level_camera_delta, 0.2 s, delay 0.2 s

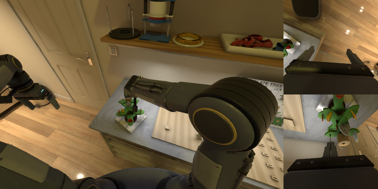R -38 470 459, -5 82 58, -100 0 -9, 2. L -473 423 335, 0 100 0, -100 0 -3, 110. Base. Camera 1586, 0 71 70, 100 0 0

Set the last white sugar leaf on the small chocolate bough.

R500505498500499500502 L500500500 B500500500
